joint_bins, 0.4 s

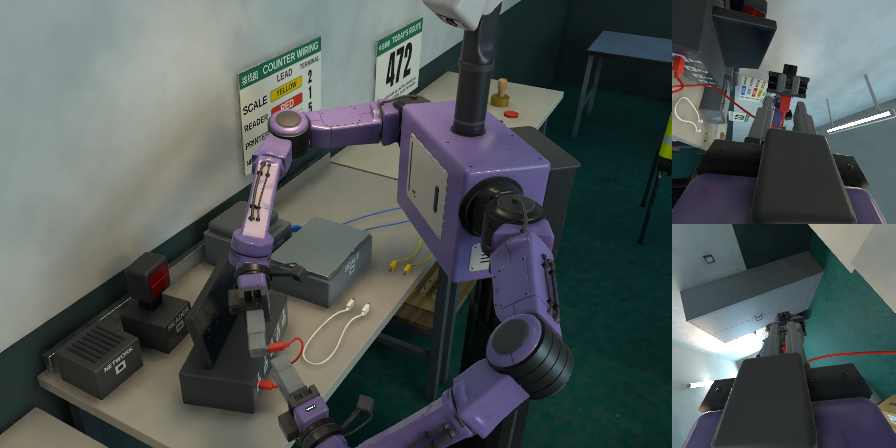R joints 90 8 72 79 -8 -14 18, 514 229 223, 10 93 -36, -10 -35 -93, 11. L joints 89 72 48 89 61 -91 -15, 482 277 208, 28 -93 24, 8 27 96, 32. Torso joints 844. Base. Camera 603 1085 992, -22 -83 -52, -97 25 1

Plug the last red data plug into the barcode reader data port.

128 126 128 125 129 127 129 1 126 128 129 127 134 123 132 87 128 128 128 128
